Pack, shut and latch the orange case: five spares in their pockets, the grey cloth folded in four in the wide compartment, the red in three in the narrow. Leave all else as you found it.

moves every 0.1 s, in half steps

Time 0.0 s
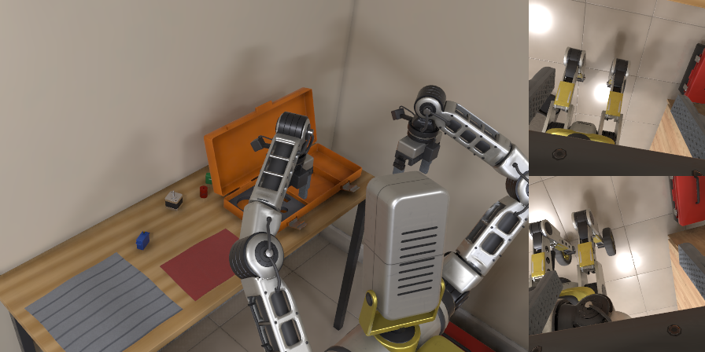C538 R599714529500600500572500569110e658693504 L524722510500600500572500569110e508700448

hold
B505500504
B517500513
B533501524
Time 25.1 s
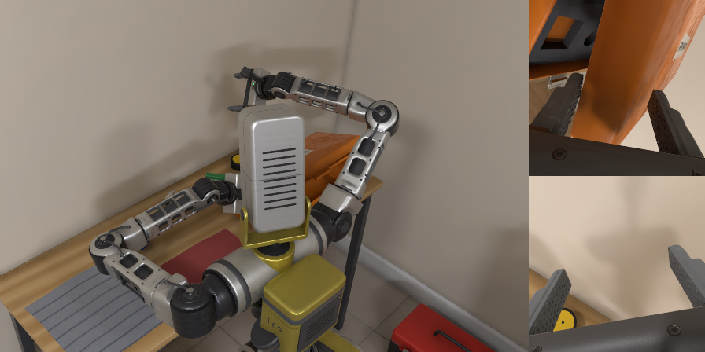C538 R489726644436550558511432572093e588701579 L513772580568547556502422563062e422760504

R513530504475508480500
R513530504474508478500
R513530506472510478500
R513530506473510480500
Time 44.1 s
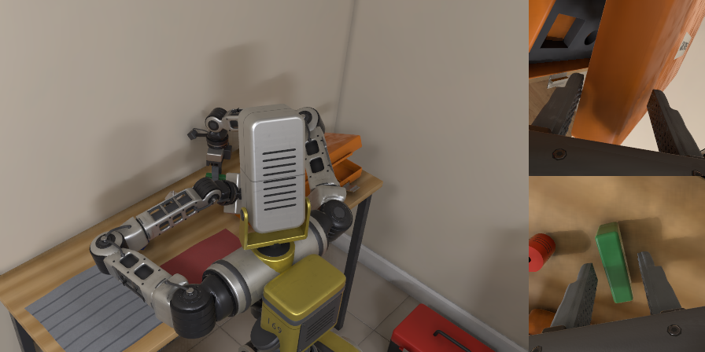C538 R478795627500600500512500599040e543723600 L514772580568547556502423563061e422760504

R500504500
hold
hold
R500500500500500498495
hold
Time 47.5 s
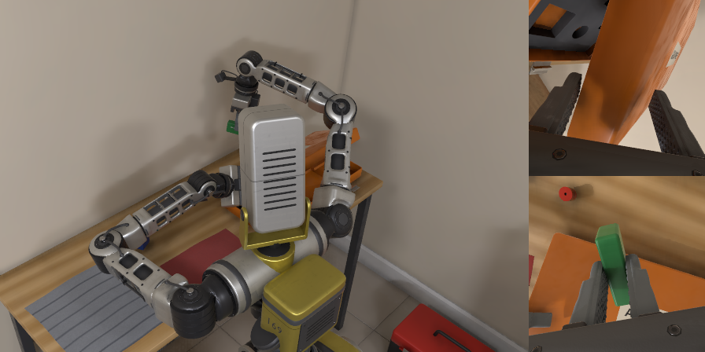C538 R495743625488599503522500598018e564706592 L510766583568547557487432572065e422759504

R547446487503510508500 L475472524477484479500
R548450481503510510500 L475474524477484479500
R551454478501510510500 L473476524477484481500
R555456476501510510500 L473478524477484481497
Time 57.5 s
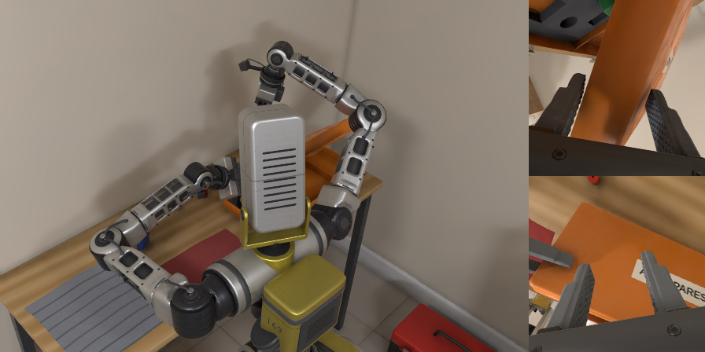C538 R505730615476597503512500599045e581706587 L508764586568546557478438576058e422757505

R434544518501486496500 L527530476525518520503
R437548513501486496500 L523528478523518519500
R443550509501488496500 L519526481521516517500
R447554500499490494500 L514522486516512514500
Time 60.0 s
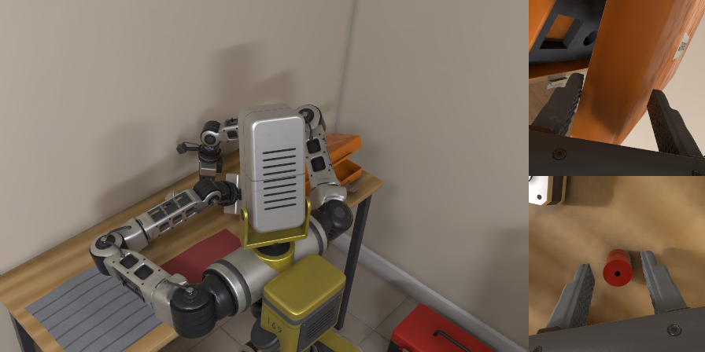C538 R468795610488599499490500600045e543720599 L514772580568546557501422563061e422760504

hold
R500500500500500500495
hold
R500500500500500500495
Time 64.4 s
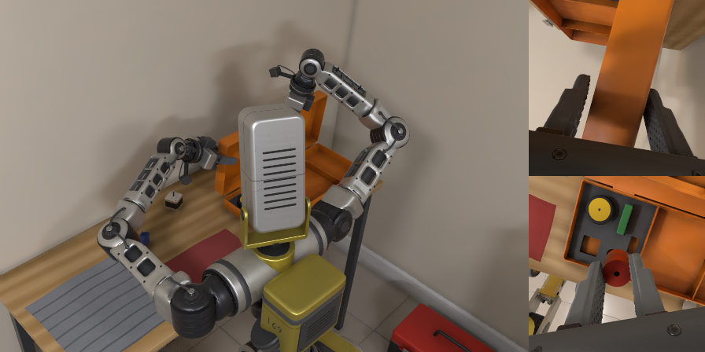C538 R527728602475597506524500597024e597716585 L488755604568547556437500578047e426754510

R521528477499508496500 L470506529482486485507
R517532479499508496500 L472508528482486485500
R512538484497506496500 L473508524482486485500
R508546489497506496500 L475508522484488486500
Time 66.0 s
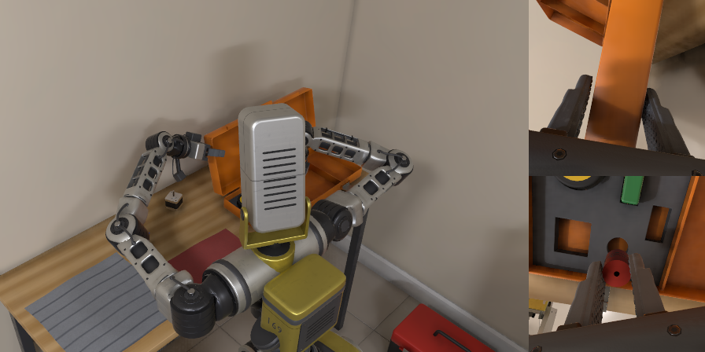C538 R531779593488599504536500593024e607746587 L479758612568547556429525566046e431753513

R500538498500500498500
R500526498
R500514500
hold
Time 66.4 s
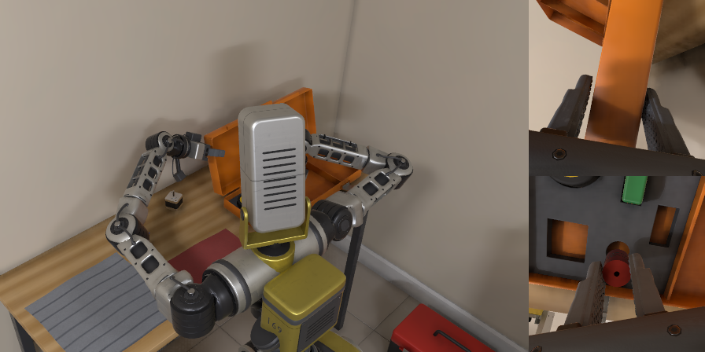C538 R531784593488599505536500593024e607749587 L479758612568547556429525566046e431753513

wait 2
R500502500
R500506500
R500510498
R500512498
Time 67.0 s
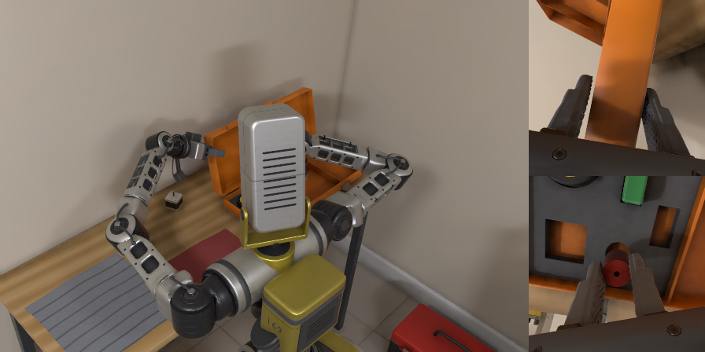C538 R531786592489599505536500593024e607750586 L479758612568547556429525566046e431753513

R500512500
R500512500
R500512500
R500512500
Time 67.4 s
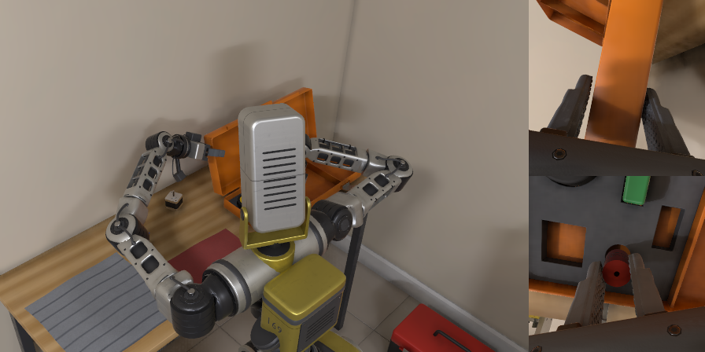C538 R531788592488599505536500593024e607751586 L479758612568547556429525566046e431753513

R500510500
R500510500
R500510500
R500512500
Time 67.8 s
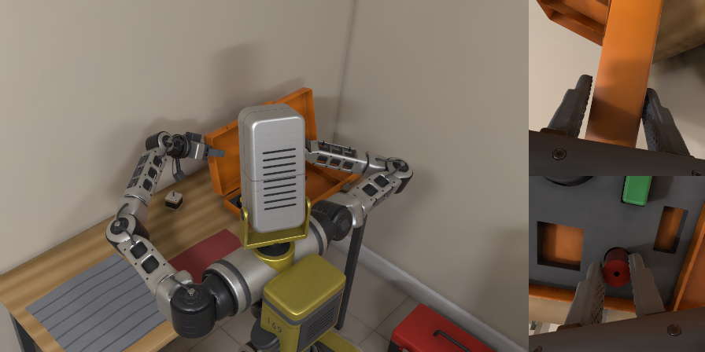C538 R531791592489599505536500593024e608752586 L479758612568547556429525566046e431753513

R500512500500502500500
R500512500
R500510500
R500510500
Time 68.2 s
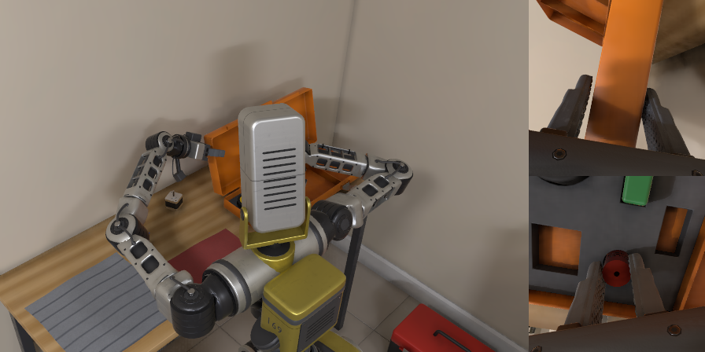C538 R531793592489599505536500593024e608753586 L479758612568547556429525566046e431753513

R500510500
R500512500
R500500500
hold
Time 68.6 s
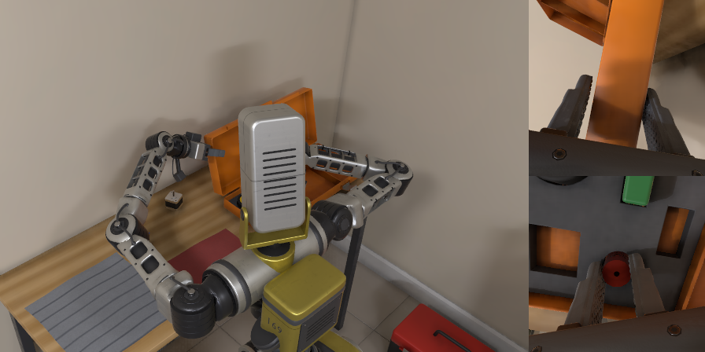C538 R531794592488599505536500593024e608754585 L479758612568547556429525566046e431753513

hold
hold
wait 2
R500500500500500500515
R500500500500500500512
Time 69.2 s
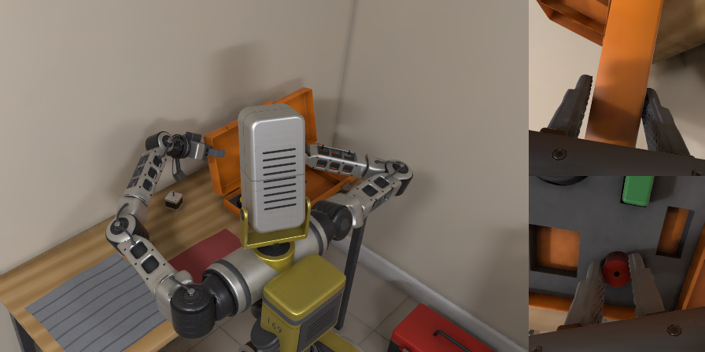C538 R531794592488599505536500593037e608754585 L479758612568547556429525566046e431753513

hold
hold
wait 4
Re496512501
Re494520503
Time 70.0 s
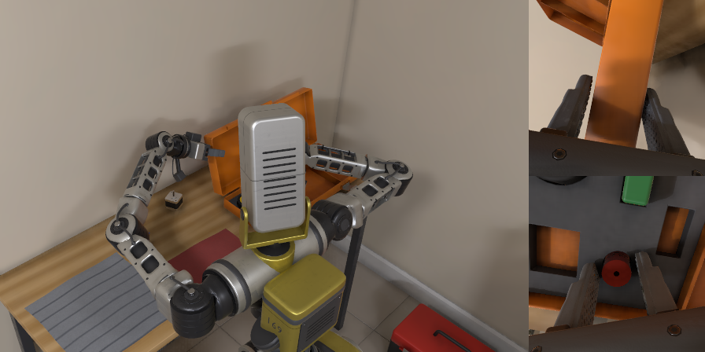C538 R531794592489599505537500593036e608755585 L479758612568547556429525566046e431753513

R500500500e492524503
Re492532501
Re486540502
Re482550505
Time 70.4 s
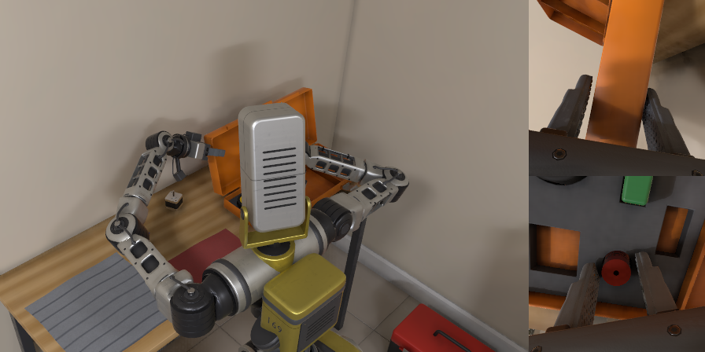C538 R531794592488599505537500593036e606762586 L479758612568547556429525566046e431753513

Re477558506
Re474556502
hold
hold
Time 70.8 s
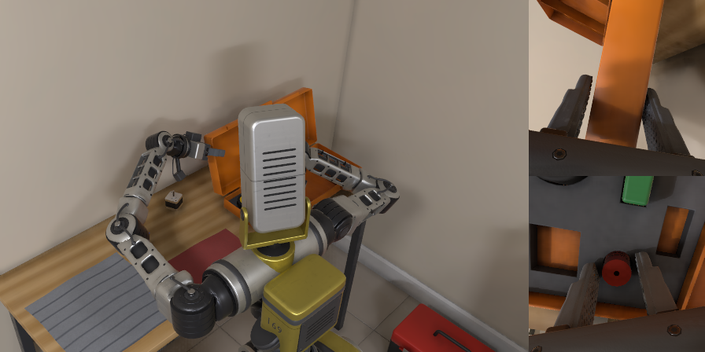C538 R531794592488599505536500593036e602772586 L479758612568547556429525566046e431753513

hold
hold
hold
R500502500
Re497502496 L500502500e500496498
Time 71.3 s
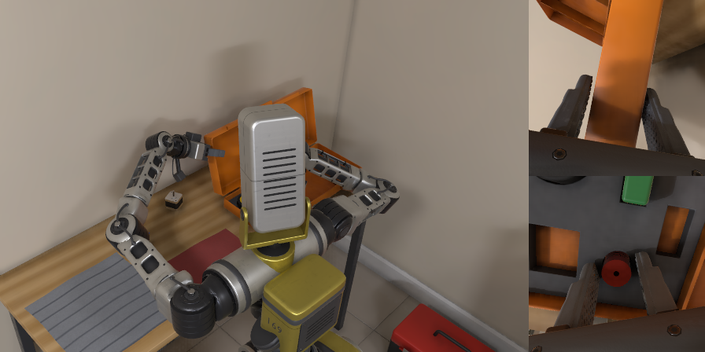C538 R531794592489599505536500593036e602772586 L479758612568547556429525566046e431753513

Re499498492 Le498492498
Re502492488 Le497490496
Re504490485 Le497488496
Re504488485 Le499486496
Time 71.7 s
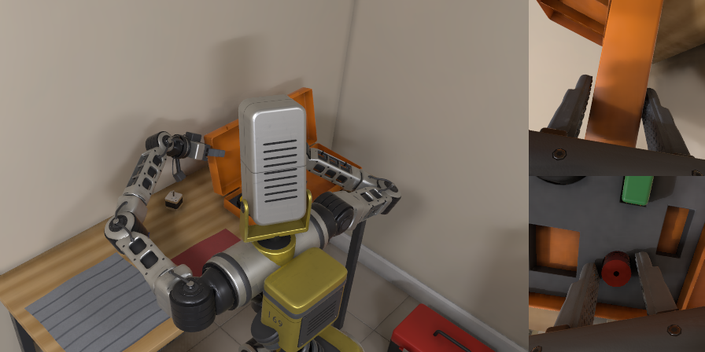C538 R531794592488599505536500593036e602771584 L479758612568547556429525566046e430751513

Re504486485 Le499486496
Re504482485 Le499486496
Re504482485 Le501486496
Re504480485 Le502486498
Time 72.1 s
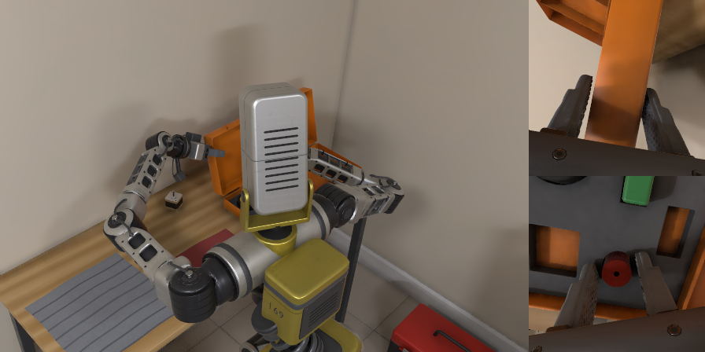C538 R531794592489599505536500593036e603768581 L479758612568547556429525566046e430748512

Re504480485 L500500500e502484498
R500500500e504478485 Le501484496
Re504476485 Le503484495
R500498500e502480490 L500500500e504488497
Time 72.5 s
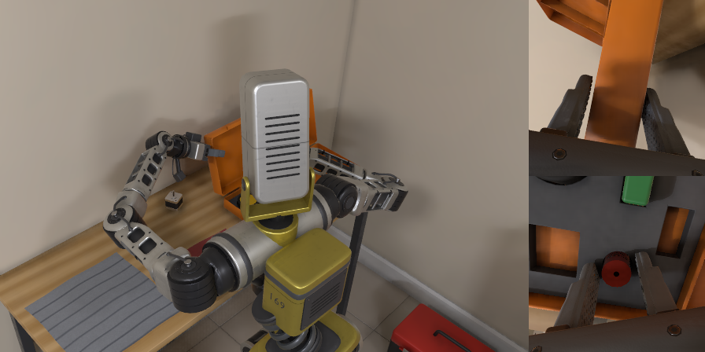C538 R531794592489599505536500593036e605763578 L479758612568547556429525566046e431744511

L500498500
hold
hold
hold
hold
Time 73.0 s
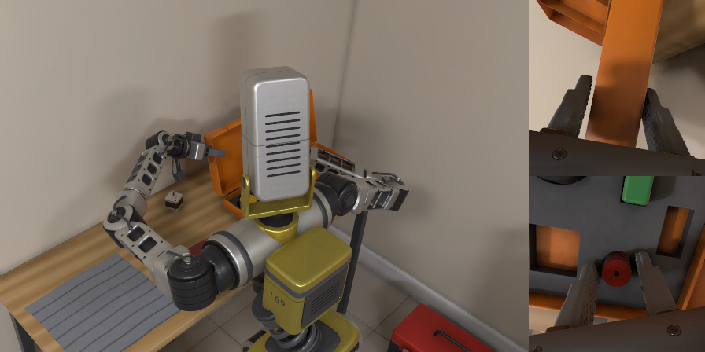C538 R531794592488599505536500593036e605762577 L479758612568547556429525566046e431744511

R500480500500500500505e502476512 L489494492500500500507
R498460500e505454521 L477486483500500500514
R496452499500498502500e508444525 L468478474
R495454497500498502505e508440525 L465474467500502500507
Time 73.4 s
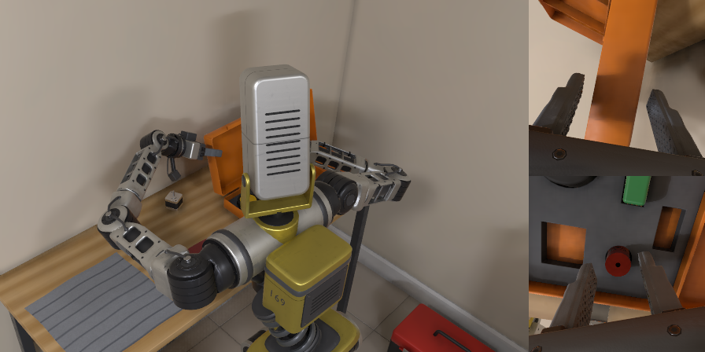C538 R531787592488599505536500593041e606754581 L475755609568547556429525565060e427743508

R491464491e504432528 L457470456501504504500
R482474487500500500505e500424528 L452466447500508510506
R477486483 L455470446500512512500
R477490483 L462476451500514514500
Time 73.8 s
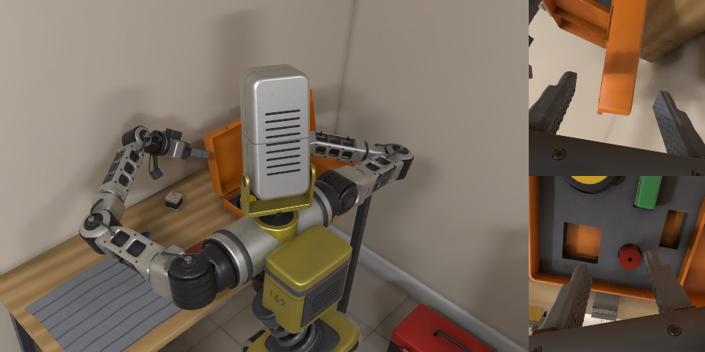C538 R528781590488599505536499593051e605739587 L465749599568551553431520569073e419739500

R477492483498500502506 L465480453498514514507
R468492478 L459476445499516518500
R455492470500500500505e428564531 L451474432499520522503
R446490466e417546537 L447474427500522524500
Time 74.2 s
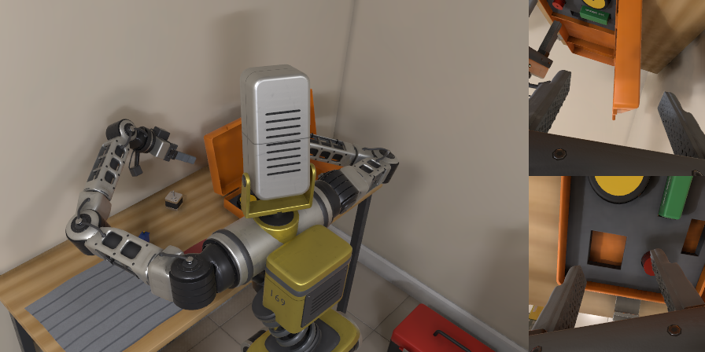C538 R521780585487599505536500593062e595749592 L456744586566561544438511577083e413734494

R447488468e418524535 L449478427498524525504
R447486470e418510533 L453480428498524525500
R443486470e414500531 L453480428500524526503
R435484471498498498500e407492528 L453482428500524526500
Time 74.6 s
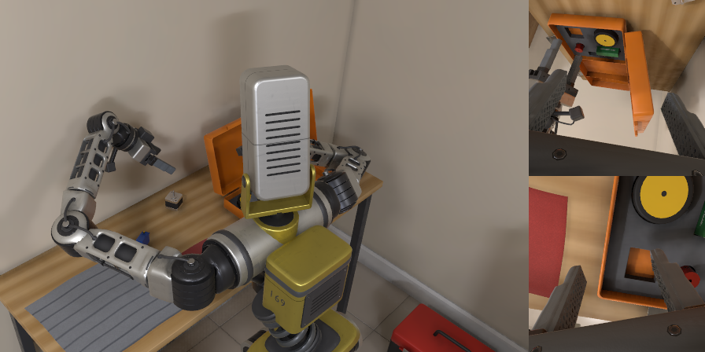C538 R509777578488599505536500593062e576752599 L445739570560573533451501587090e409728486

R429484472497498496503e401484525 L455484428498524527503
R425484473497498496500e400474521 L457486430498526527500
R424484477497498494500e405464514 L457486430498526529504
R425482483497498494500e414456509 L460486433498524529500
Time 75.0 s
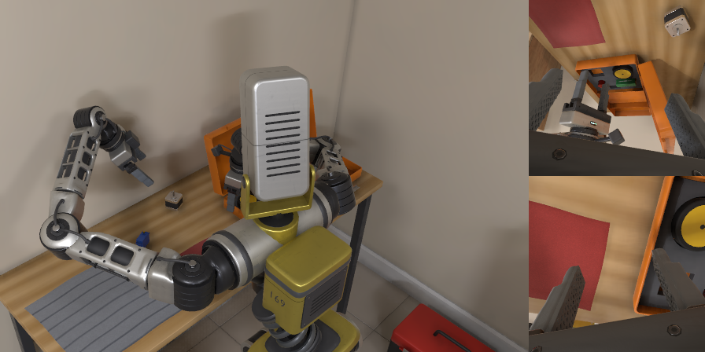C538 R493773572492600503535500594065e555747604 L435736555549584523468493595097e406722478

R429482488497498496500e428452505 L464488435498524527503
R437484497497500496500e441454501 L464492437498524527500e492476461
R444484504497500496504e455456499 L464494439500524526500e493464453
R453486511e467458497 L467494440500522524500e496458448
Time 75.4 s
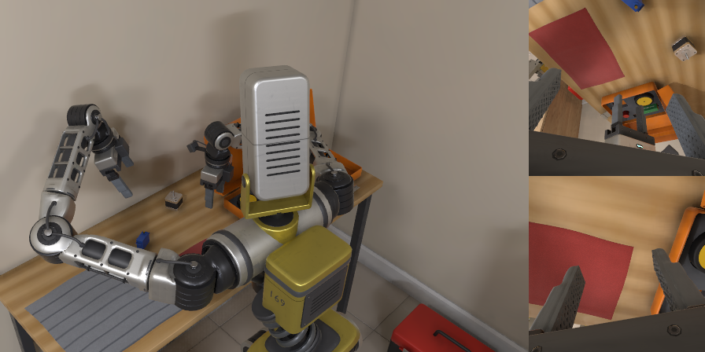C538 R480770571495600501534500594065e541737604 L428734543536592516485489598100e404717469

R459486520500500498500e475462498 L469496442498522525503e500460447
R460484528500500498497e477462497 L471496442498522525500e500466447
R458482531e479462495 L470496438500524526500e502472445
R456484531500500498500 L470496436500524526500e505472441
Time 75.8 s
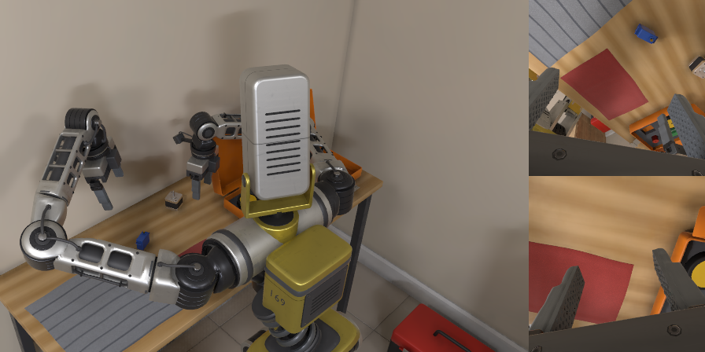C538 R469766577497600501534500594066e536728603 L421733528518598510507488599103e404709457

R456484533 L470496438498524527503e509476440
R459484535500500498500e472482490 L471496440498524527500
R459484535 L473498441498522525500
R460484532500500500500 L478498445499520522500
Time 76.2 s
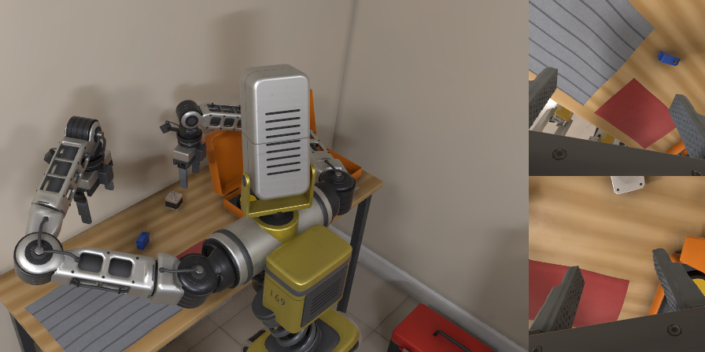C538 R460763584499600500534500594066e529724601 L414732514500600508527493596106e405706445

R462486530500500498500 L480498450499520522500e509504452
R466486527 L481496456499518520500
R471490525 L484496462498514516504
R477492522500500500500 L487496470500512512500
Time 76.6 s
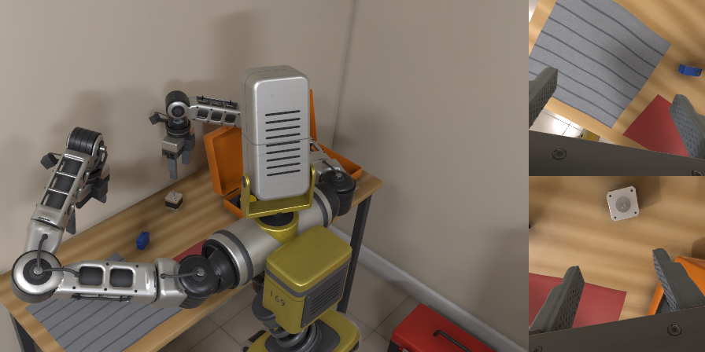C538 R453760590500600500534500594066e522722598 L410732505486599509540498592106e407708435

R484494517 L492498477500508510500
R491496509 L496498486499504506500
hold
L500500500
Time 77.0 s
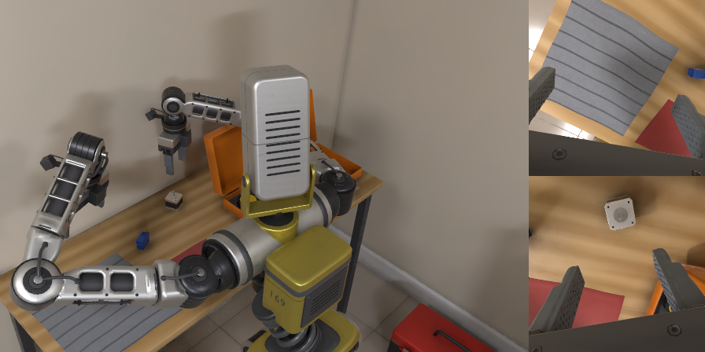C538 R450759593500600500534500594066e520722597 L409731501481598509544500590110e408708432

hold
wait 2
Re500492500
Re504472499
Re508454499
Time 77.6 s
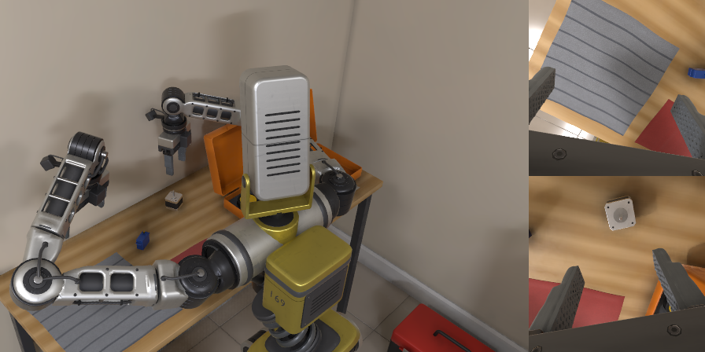C538 R450760593500600500534500594066e521719597 L409731501481598509544500590110e408709432

R500498500e507448495
Re505448491
Re502450490
Re502448486
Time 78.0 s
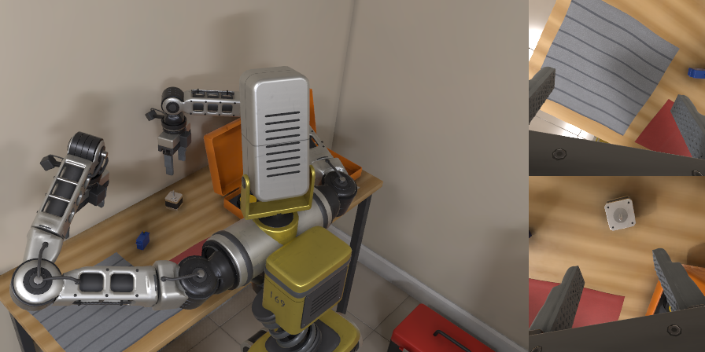C538 R450759593500600500534500594066e522708595 L409731501481598509544500590110e408709433

Re499450482
Re497452480
Re494452477
R500500500e494454473
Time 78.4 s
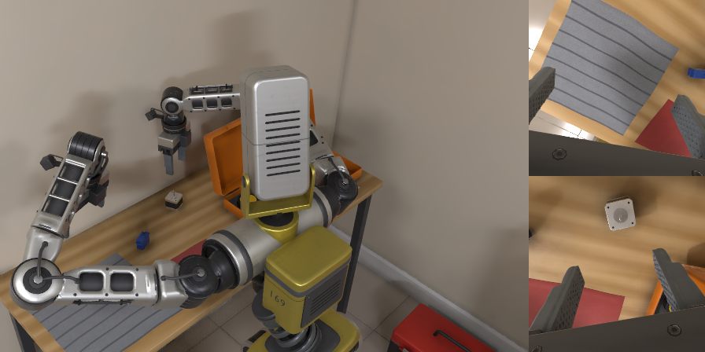C538 R450759593500600500534500594066e522697591 L409731501481598509544500590110e408709432

Re492458471
Re489460469
Re489462467
hold
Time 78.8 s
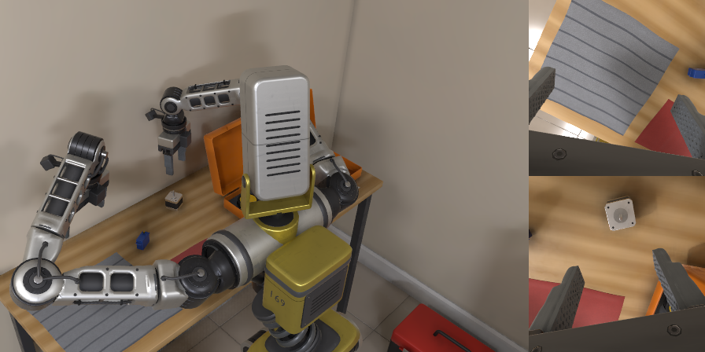C538 R450759593500600500534500594066e520688584 L409731501481598509544500590110e408709432

hold
Re497496494
hold
hold
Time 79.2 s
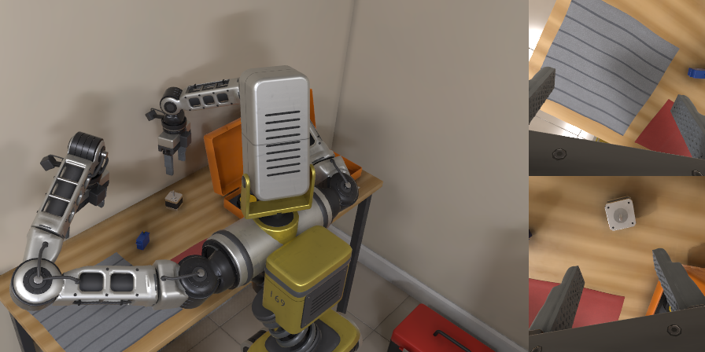C538 R450759593500600500534500594066e519687582 L409731501481598509544500590110e408709432

R498512502e500512510
R497526505e499526518
R495544509e496540525
R492554511e494552527
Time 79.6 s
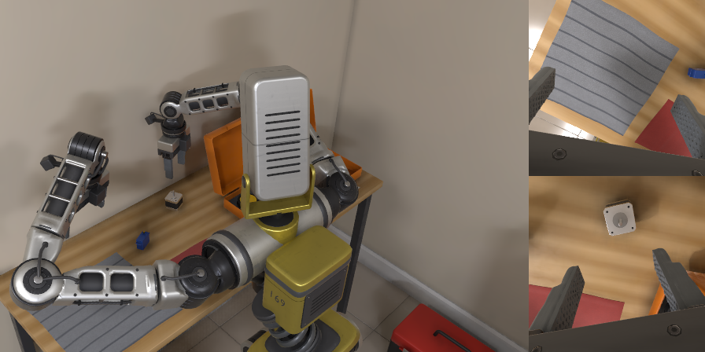C538 R450765594500600500534500594066e519692586 L409731501481598509544500590110e408709432

R490564512e492560527
R490572512e489562524
R492576511
R493574509502500502503
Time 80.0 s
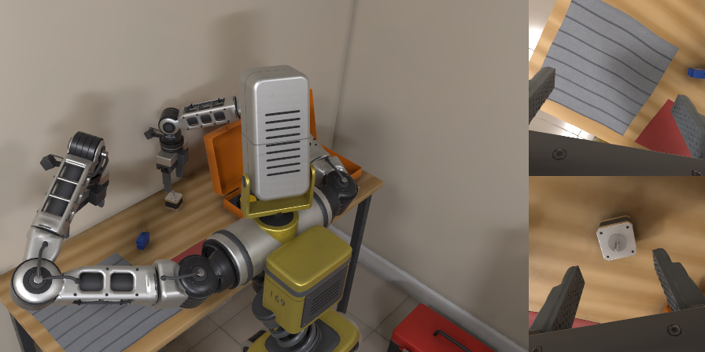C538 R448780596500600499534500594066e516705591 L409731501481598509544500590110e408708432

R495568505
R498560502500500500497
R502548502
R502534500
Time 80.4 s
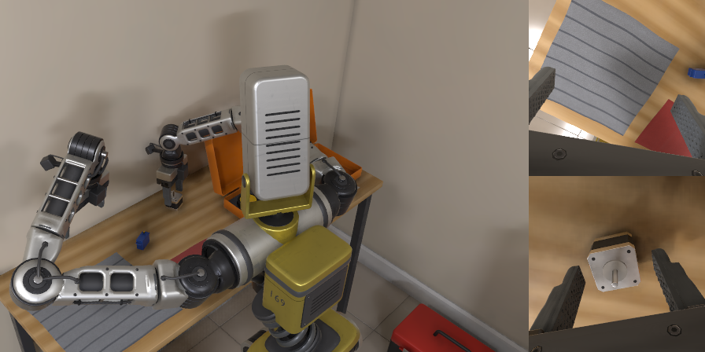C538 R447793597500600500534500594064e514713591 L409731501481598509544500590110e408709432

R500516500
hold
R500500500
hold
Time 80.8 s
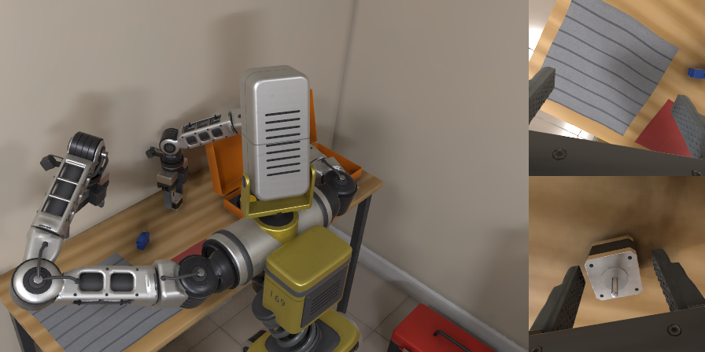C538 R447795597500600500534500594064e514714592 L409731501481598509544500590110e408709432

R500500500500500500492
hold
R500500500500500500492
hold
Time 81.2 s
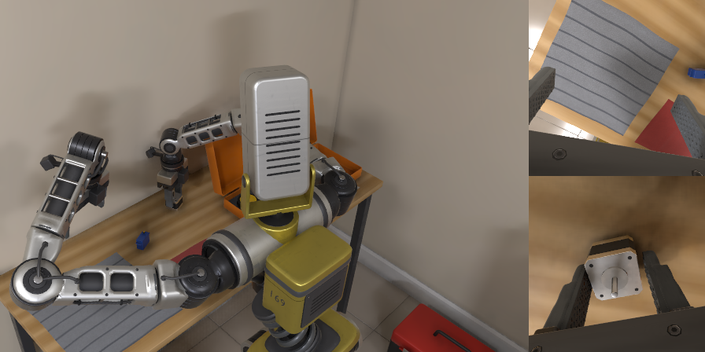C538 R447795597500600500534500594048e514714592 L409731501481598509544500590110e408709432

R500500500500500500492
hold
R500500500500500500492
hold
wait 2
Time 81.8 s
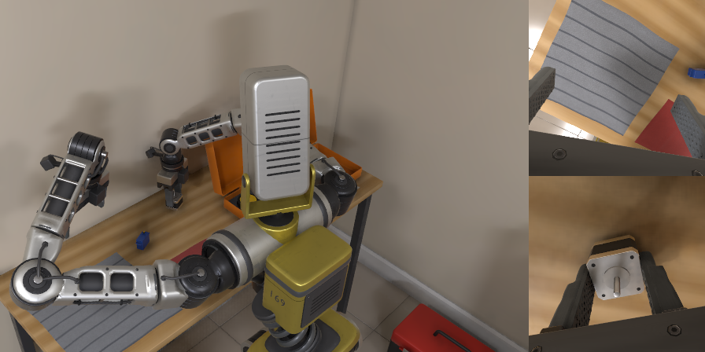C538 R447795597500600500534500594042e514714592 L409731501481598509544500590110e408709432

R500484498
R499468496
R499454494
R501448492e505466495
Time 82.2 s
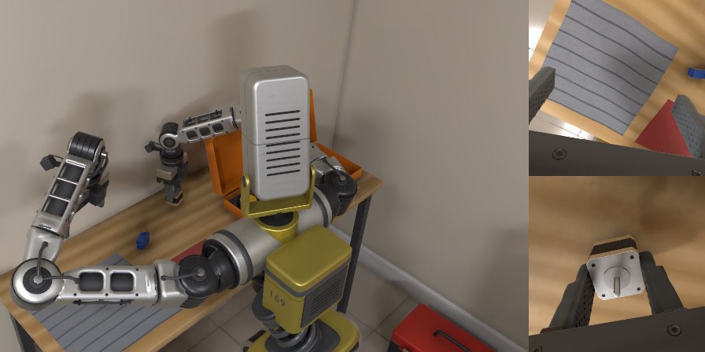C538 R447788596500600500534500594042e515711592 L409731501481598509544500590110e408709432

R500450490
R504456487
R510468486
R518474483
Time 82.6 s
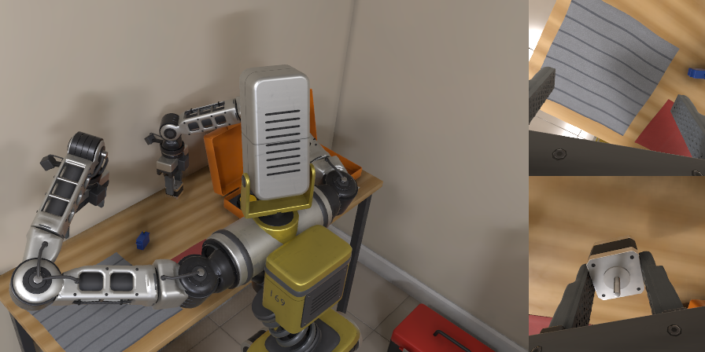C538 R448781594500600500534500594042e517705591 L409731501481598509544500590110e408708432

R529478475500502500500
R536480468500504500500
R543482461500504500500e535464503
R548482456500504500500
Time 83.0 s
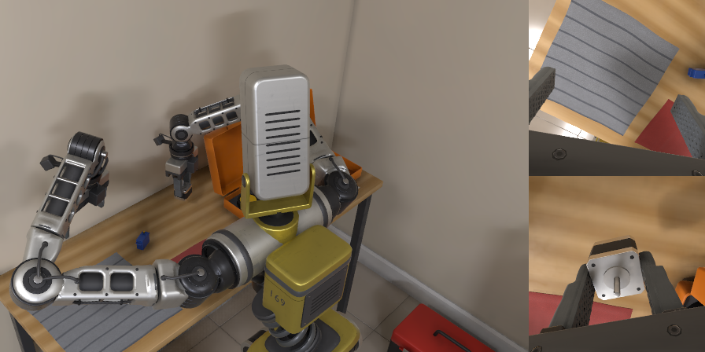C538 R456777587500600500536500593042e524698592 L409731501481598509544500590110e408709432

R552484454500504500500
R552486456498506500500
R552492458498506498500e532474499
R551494460500506498500
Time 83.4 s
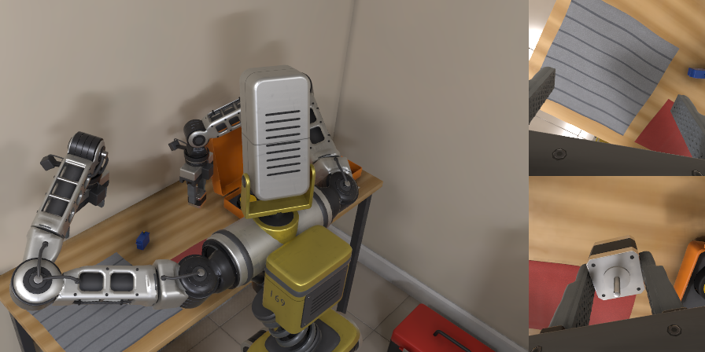C538 R468774576500600500540500592042e532692593 L409731501481598509544500590110e408709432

R554498468500508500500
R559500477500510500500
R573502485500512498500e557502516
R582504492500514498500
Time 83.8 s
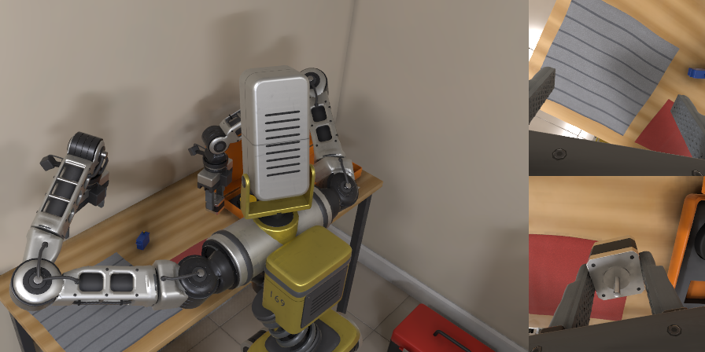C538 R482775571500600500547500588042e542690594 L409731501482598509544500590110e408709432

R585506501500516500500e583524526
R582506508500516500500
R576508511498514500500e584542522
R569506512500512498500e580546518
